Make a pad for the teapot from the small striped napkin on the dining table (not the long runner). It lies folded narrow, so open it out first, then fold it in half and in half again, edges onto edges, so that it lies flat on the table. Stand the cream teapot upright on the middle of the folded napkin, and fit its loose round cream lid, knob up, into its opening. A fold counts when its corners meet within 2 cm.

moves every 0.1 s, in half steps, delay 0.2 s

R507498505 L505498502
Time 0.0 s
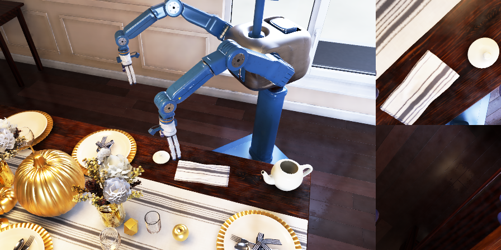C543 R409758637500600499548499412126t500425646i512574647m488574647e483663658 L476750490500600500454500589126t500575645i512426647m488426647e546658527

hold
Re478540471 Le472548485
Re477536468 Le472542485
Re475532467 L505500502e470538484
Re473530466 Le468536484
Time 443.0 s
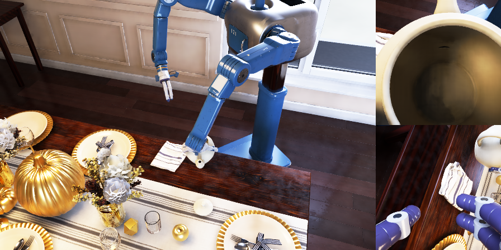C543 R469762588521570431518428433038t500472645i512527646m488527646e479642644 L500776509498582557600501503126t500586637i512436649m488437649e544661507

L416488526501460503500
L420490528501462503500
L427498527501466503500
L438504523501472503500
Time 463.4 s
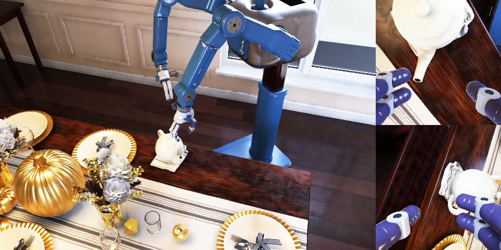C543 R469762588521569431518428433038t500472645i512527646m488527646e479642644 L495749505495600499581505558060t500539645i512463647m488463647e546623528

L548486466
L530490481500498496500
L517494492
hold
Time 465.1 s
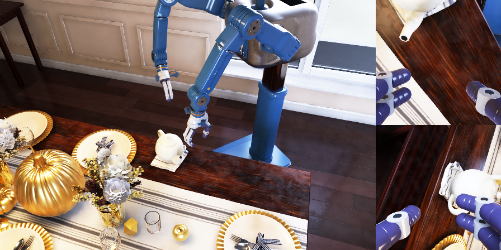C543 R469762588521569431518428433038t500472645i512527646m488527646e479642644 L507746495499600500581501558060t500539645i512463647m488463647e555620518

hold
hold
hold
hold
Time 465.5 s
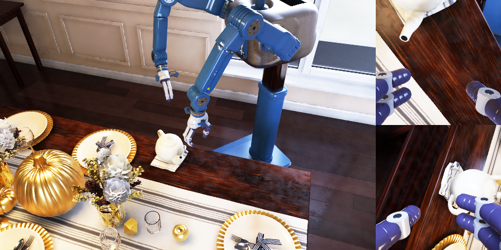C543 R469762588521570431518428433038t500472645i512527646m488527646e479642644 L507746495499600500581501558060t500539645i512463647m488463647e555620518

done
